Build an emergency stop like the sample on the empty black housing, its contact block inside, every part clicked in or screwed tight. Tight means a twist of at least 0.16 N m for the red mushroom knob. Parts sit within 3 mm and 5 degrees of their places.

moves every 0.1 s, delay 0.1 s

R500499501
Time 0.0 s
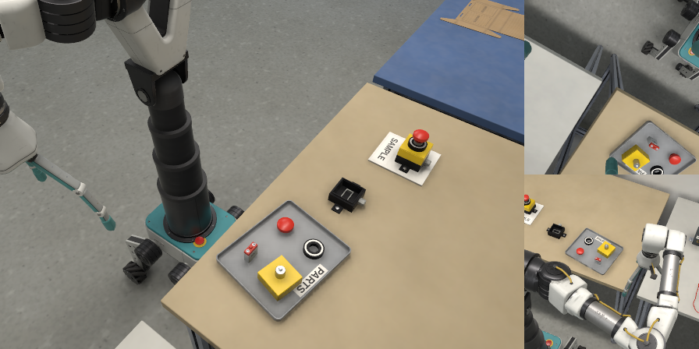C548 R420633348500600500558500582175t500404700i583548700m417548700e338576378

R506500503500498500500t500506500i495497500m505497500
R514502506500495500500t500512500i490494500m510494500
R530508511500487500500t500512500i490494500m510494500
R548514517500478500500t500511500i491495500m509495500
R564520522500471500500t500511500i490495500m510495500
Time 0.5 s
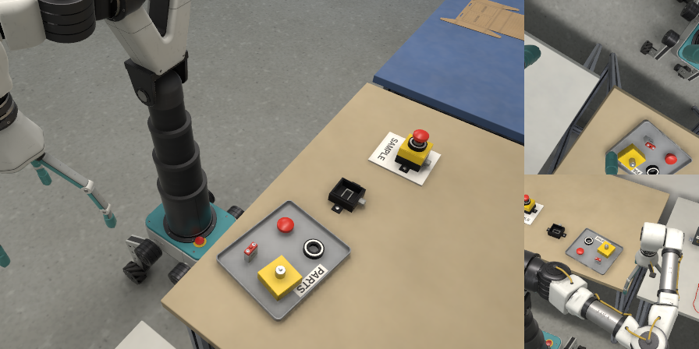C548 R425635349500600500551500586155t500416700i573542700m427542700e343577372

R574524526500467500500t500511500i490495500m510495500
R578527527500465500500t500511500i491495500m509495500
R579530528500464500500t500511500i491494500m509494500
R578532528500464499500t500511500i491494500m509494500
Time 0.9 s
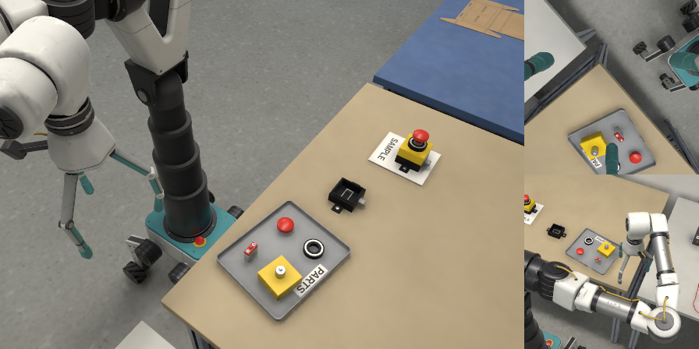C548 R450644358499600500513500599124t500433700i559535700m441535700e364587352

R576535528500465499500t500511500i490494500m509494500e578536462
R574539528500465499500t500511500i490495500m510495500
R571542527500465499500t500511500i490494500m510495500
R568548525500465499500t500511500i490494500m510494500
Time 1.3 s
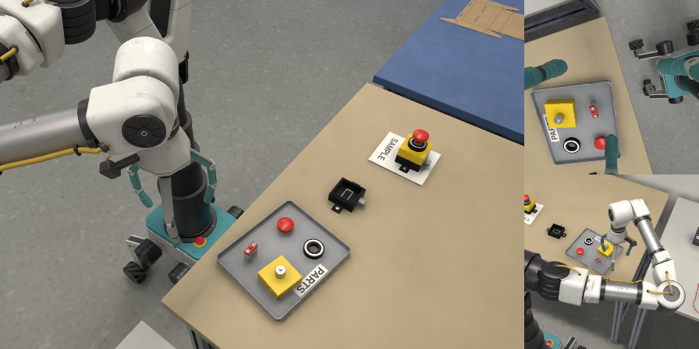C548 R471654365499600500480499598098t500445700i548528700m451528700e391599341

R563554524500465499500t500512500i490494500m510494500
R554561521499465499500t500512500i490494500m510494500
R544566517499465499500t500512500i490494500m510494500
R530562512499468499500t500512500i489494500m511494500
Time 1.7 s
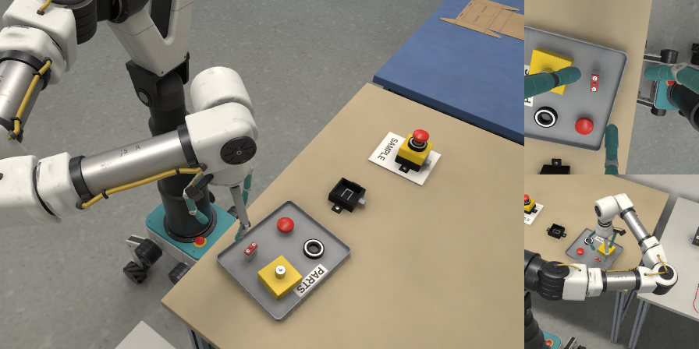C548 R491672373499600500444499583069t500461700i536521700m464521700e411610340

R517550508500473499500t500513500i489494500m511494500
R507532504500481499500t500506500i489494500m511494500
R502517502t500505500i495497500m505497500
R500506502m501499499
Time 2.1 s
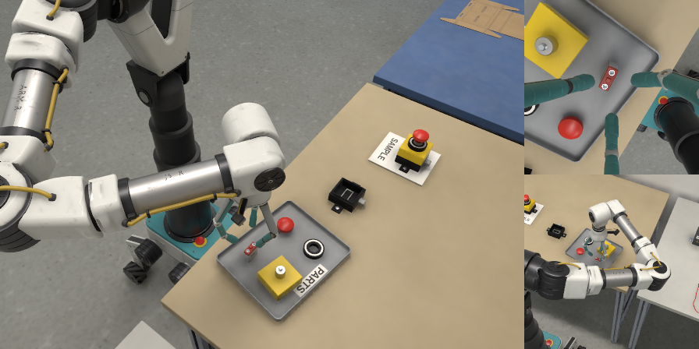C548 R497687375499600500423499564040t500474700i523513700m477513700e415616341

Rt500511498i490494497m510494497
Rt500501500i499499500m502499500
hold
hold
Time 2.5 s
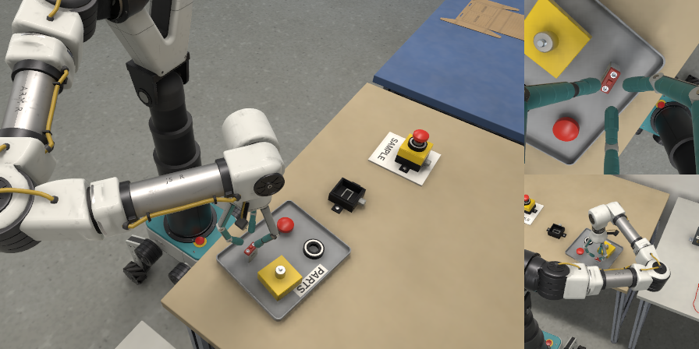C548 R497688375500600500422500562028t500479699i518510699m482510699e415616341

hold
R500498502
hold
R500497503
hold
R500498502
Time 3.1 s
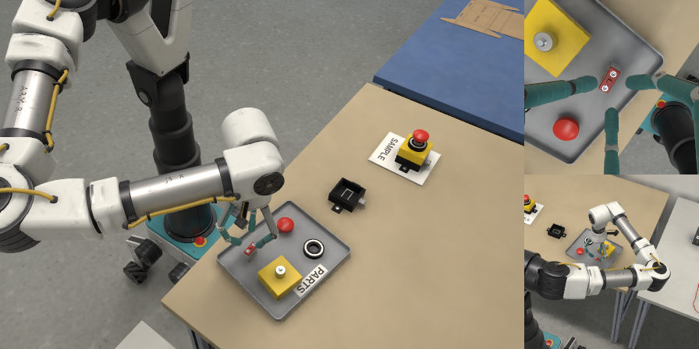C548 R497688375500600500422500562034t500476700i521512700m480512700e415616341

hold
hold
R499507501
R499516500
R499524500
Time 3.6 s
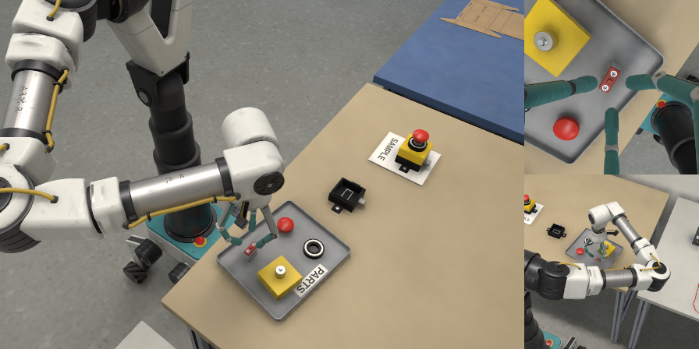C548 R497690375500600500422500563034t500476700i521512700m480512700e415617342

R499526501t500503500i497499500m503498500
R499520501t500509500i492496500m507496500
R500512501t500513500i489494500m511494500
R500505501t500504499i495497499m505497499
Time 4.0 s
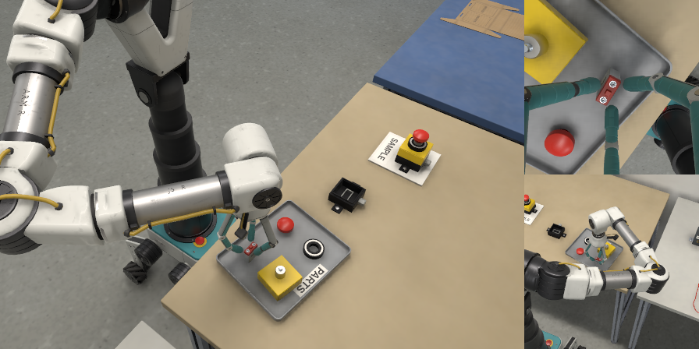C548 R496697375500600500422500563018t500485700i513509700m487509700e415619342

Rt500513495i484490493m516490493
Rt500524488i471481484m528482484
Rt500532485i465477480m534478480
Rt500531486i471479482m530479482
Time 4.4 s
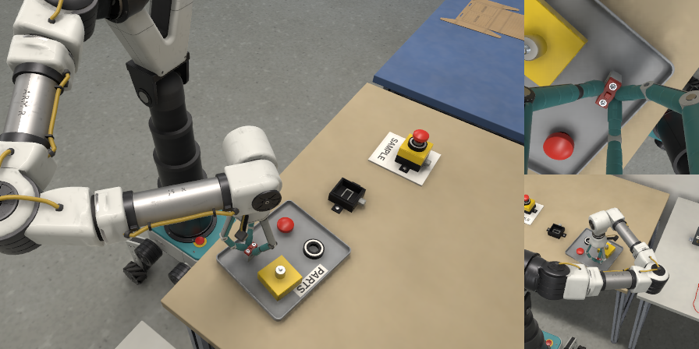C548 R496698375500600500422500563008t500486698i504507696m496507696e414619342

Rt500531487i470478482m530478482
R501495502i471477482
R502488503i471478482
R510480509500499499500
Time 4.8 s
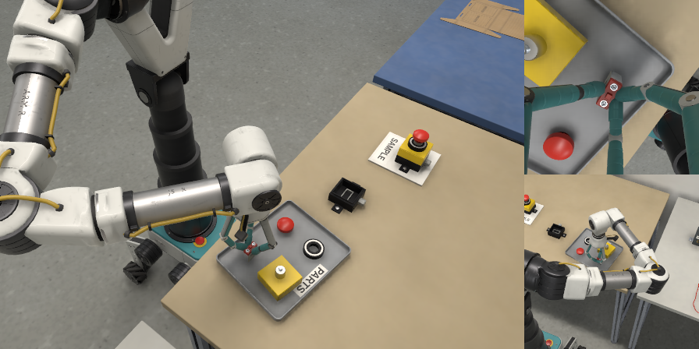C548 R497697375500600500422500563007t500487698i504507696m496507696e415619342

R522474518
R537473528
R551478537
R560485543499499501500
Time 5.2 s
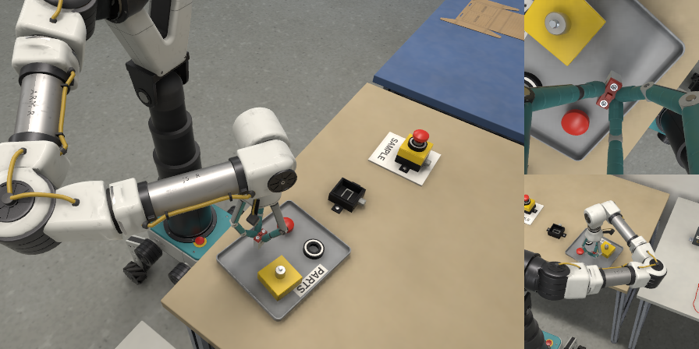C548 R508689383500600501421500562007t500487698i504508696m496508696e426620343

R564492546
R565496547499499500500
R565498548
R565498547500499499500
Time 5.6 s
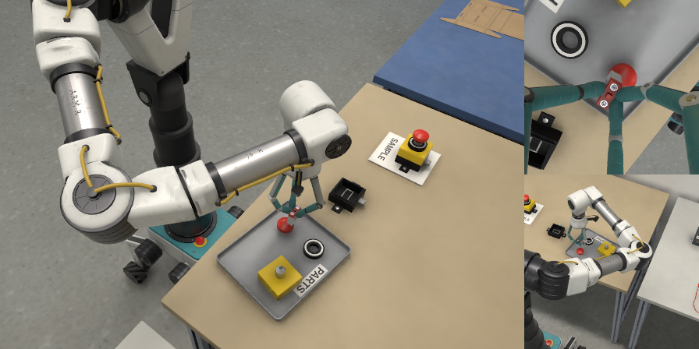C548 R526688396499600500421500561007t500487698i504508696m496508696e451623351

R566499548
R564501547500499499500
R561504545
R552506538
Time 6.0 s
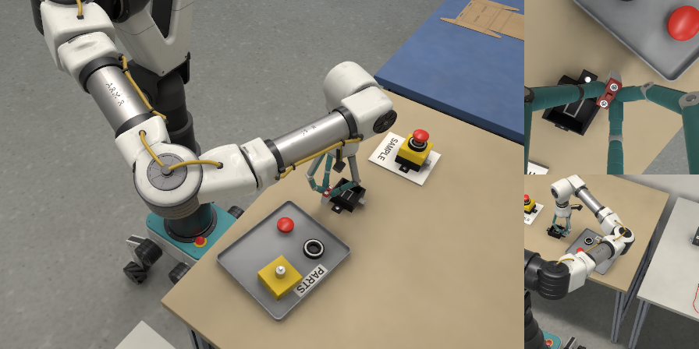C548 R546688411499600500420499560007t500487698i504508696m496508696e472623364

R537509528
R522509517
R510506508
hold
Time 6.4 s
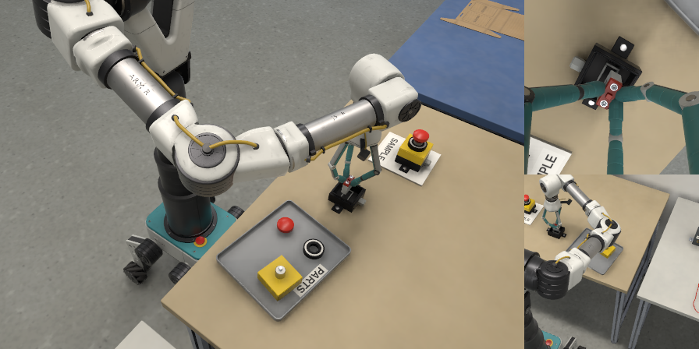C548 R556691418500600500420500560007t500487698i504508696m496508696e480624372

R501500502500499499500
hold
hold
R499506502498500499500
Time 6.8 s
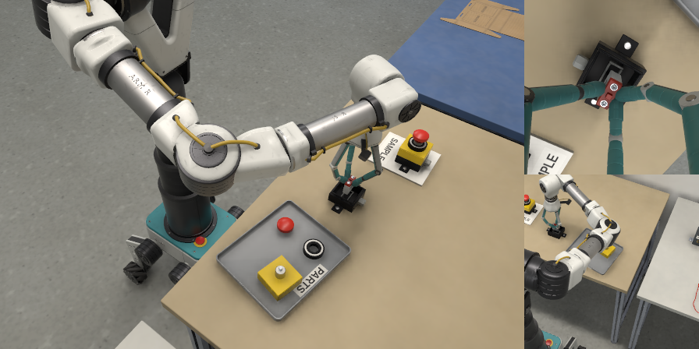C548 R556691418501600500420500560007t500487698i504508696m496508696e480624372

R499513502496500499500
R499515502
R500513502
R500510501
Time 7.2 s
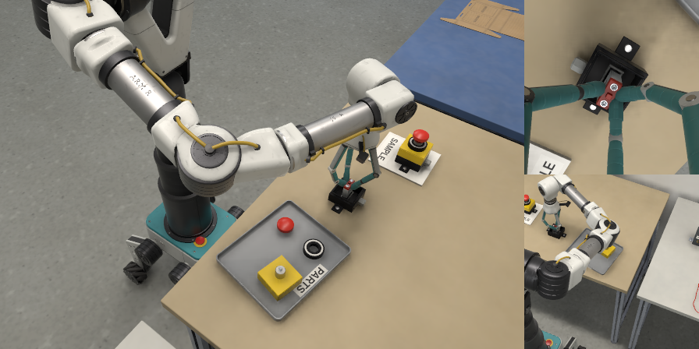C548 R556696418501600497420503560007t500487698i504508696m496508696e480625372

R500509501
R500509501
R500510502
R500509502
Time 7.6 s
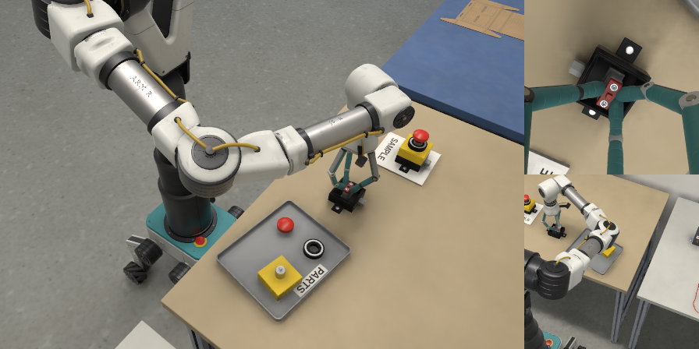C548 R556698418502600497420503560007t500487697i504508696m497508696e480626373

R500511501
R500512501
R500510501
R499504501
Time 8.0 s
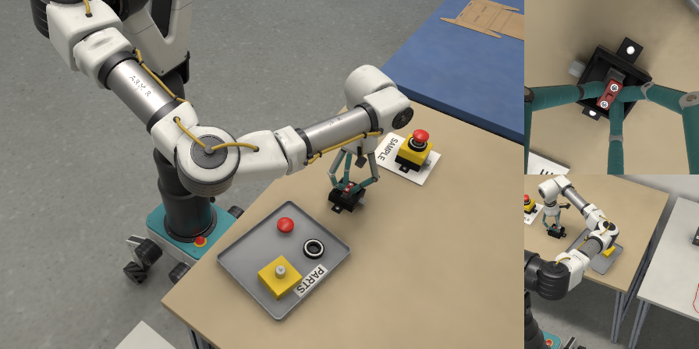C548 R556698418502600497420504560007t500487697i504508696m497508695e480626373

R499497501
R499496501
hold
hold
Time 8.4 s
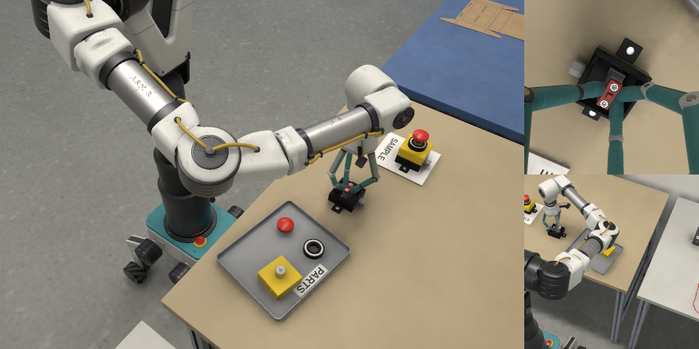C548 R556698418501600497420503560007t500487697i504508696m497508696e480626373

R499497502
hold
hold
R499498502t500516494i485488492m515488492
Rt500501500i500500501m501500500
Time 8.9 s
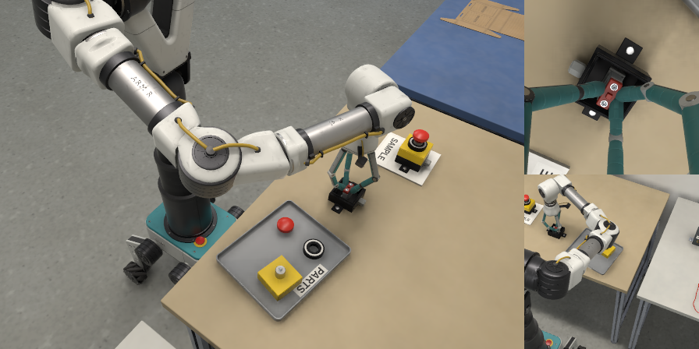C548 R556698418501600497420503560007t500487698i504508696m497508696e480626373

Rt500499500i501500500m499500500
R500496501
R499491500t500501499i500500499m500500499
R497484497t500500499i500500499m499500499
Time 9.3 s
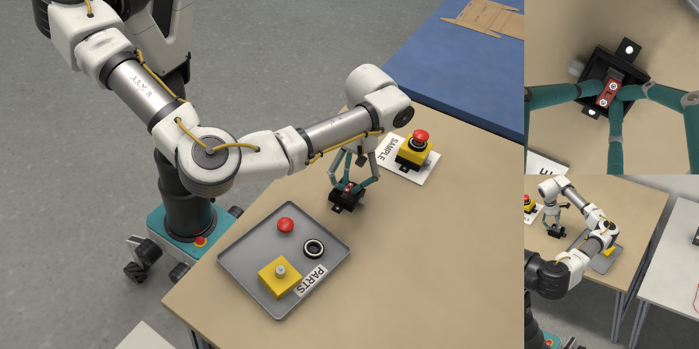C548 R556697418501600497420503560012t500484698i506509697m495509696e480626373

R489476487t500493500i509504501m491504501
R480471476t500490501i512504502m488504503
R468474461501500501500t500494501i512503502m489503503
R460480450t500499501m493500502
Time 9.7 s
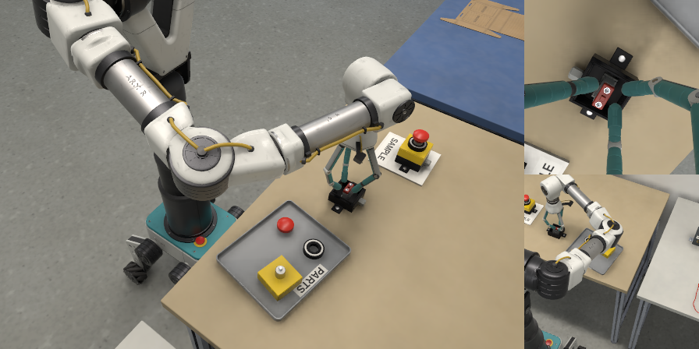C548 R551690412502600497420503560031t500476698i517512698m484512698e475622366

R454487442t500501501i503500501
R452493439501500501500i502500501m498500501
R451496439
R451498439m499500500
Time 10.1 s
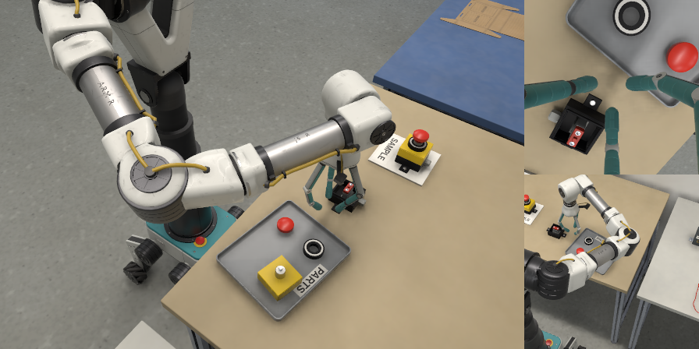C548 R535687390501600498420502560034t500476699i521512699m480512700e458620353

R451499439501500501500
R452499440
R453499441
R457498446
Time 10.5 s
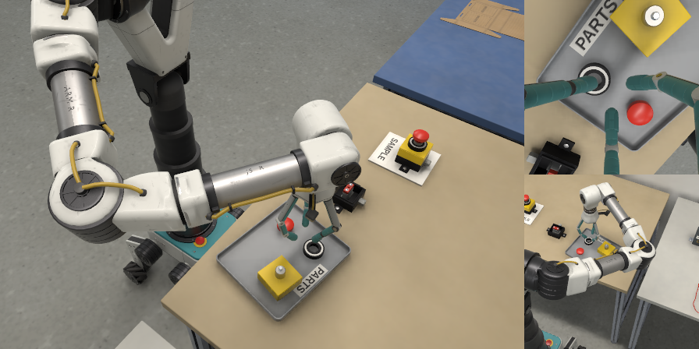C548 R523687373501600499420501560034t500476699i521512699m480512699e438618345

R465499457501500500500
R475499470
R486499483
hold
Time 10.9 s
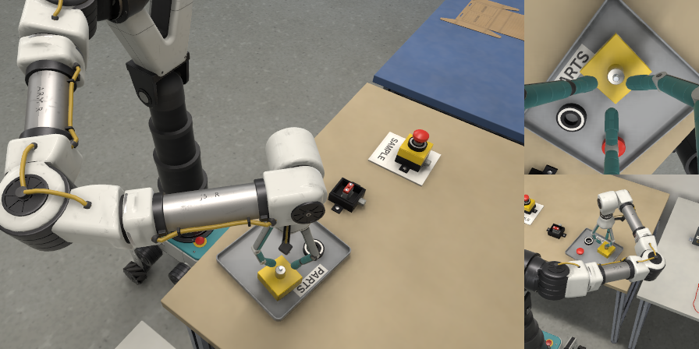C548 R513687360501600500420500560034t500476699i521512699m480512699e426616342

hold
hold
hold
R499507502
R499515501499500501500
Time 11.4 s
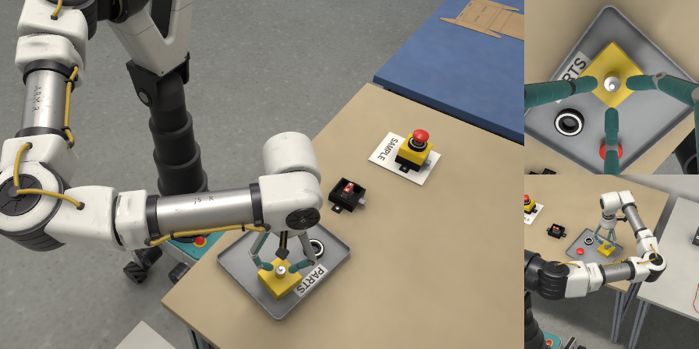C548 R513687360501600500420500560034t500476699i521512699m480512699e425616342

R499523501
R500525501t500503500i498498500m502499500
R499520502t500508500i493496500m507496500
R499512502t500503500i498499500m502499500
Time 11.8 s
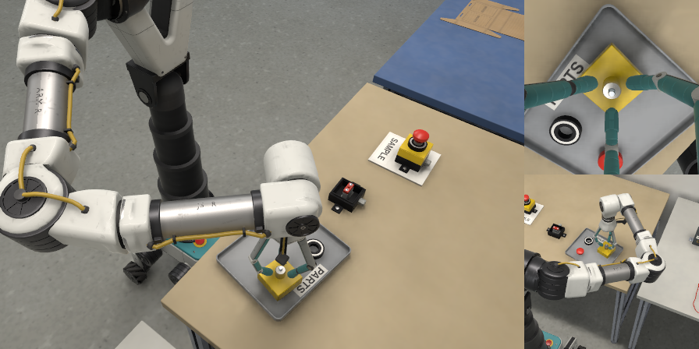C548 R513694360500600500420500560029t500480699i518511699m482510699e426618343

Rt500507498i490494497m510494497
R500501501t500502500i498499500m501499500
Rt500504501i497498501m503498501
Rt500505499i494496498m506496498
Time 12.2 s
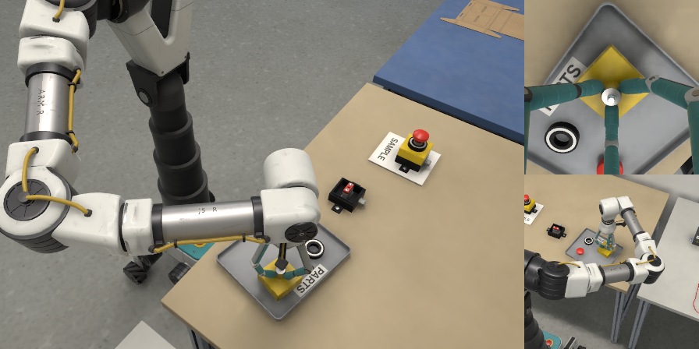C548 R513696360500600499420500560019t500485700i514508700m486508700e426619343

Rt500515494i480488491m521488491
Rt500524489i469482483m532482483
R500494502i468483484m532482484
R500486503500499500500
R505473508500498500500m531481484
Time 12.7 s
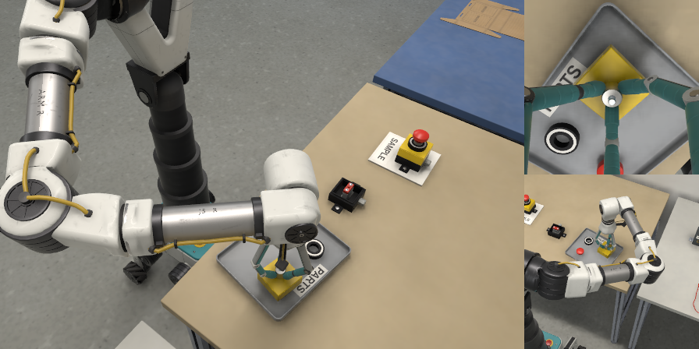C548 R513696360500600499420500560015t500487698i512507698m487508698e426619343

R512461516500496500500
R523456530500494500500
R534460545500493500500
R544471558500493500500
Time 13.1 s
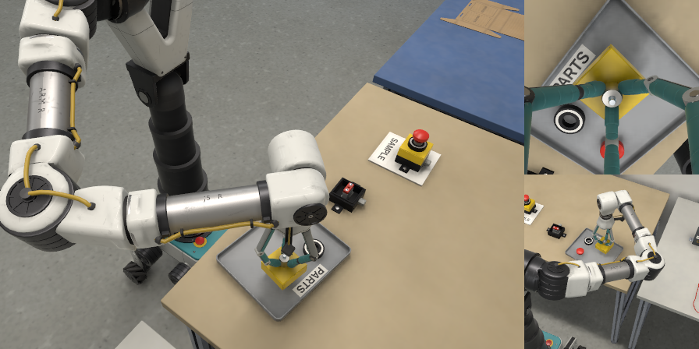C548 R517685365500600500417500556015t500487698i512507698m487508698e433616343

R550482564500493500500e564499518
R553491568500493500500
R553496568500493500500
R553499569500493500500
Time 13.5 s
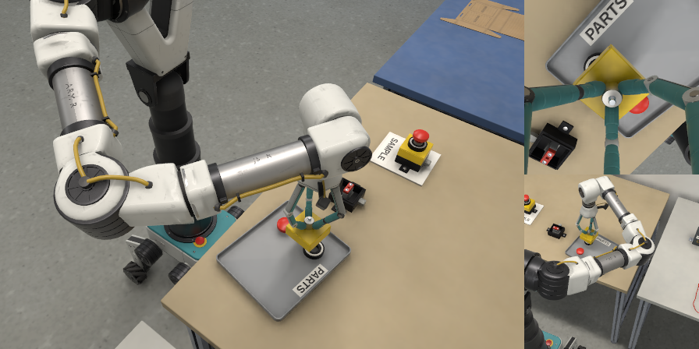C548 R534679387500600500413500549015t500487698i512507698m487508698e454616350

R553501569500493500500
R551505567500493499500
R548511563500493499500i468484484m532482483
R539517552500493499500
